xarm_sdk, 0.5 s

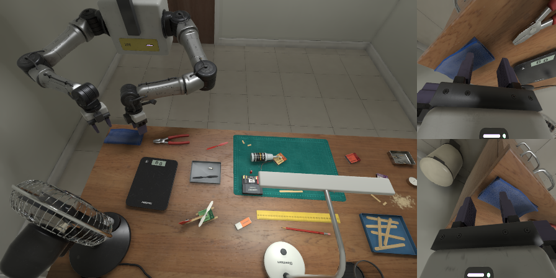R 568 -84 72, 17 2 -98, -72 69 -12, 48. L 565 91 70, 18 -1 -98, 71 70 12, 48. Base. Camera 1107 449 811, -56 -4 -83, -6 100 -1
right.set_servo_cartesian([567.5, -84.4, 72.2, -173.3, 7.5, -132.9])
right.set_gripper_position(435)
left.set_servo_cartesian([565.3, 90.9, 70.5, 173.1, 7.7, 133.7])
left.set_gripper_position(435)
base.move(0.0, 0.0, 0.0)

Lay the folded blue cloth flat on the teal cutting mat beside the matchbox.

right.set_servo_cartesian([578.0, -92.7, 78.1, -186.0, 3.5, -149.4])
left.set_servo_cartesian([576.7, 100.1, 76.4, 186.2, 3.4, 150.4])
base.move(0.0, 0.1, 0.0)
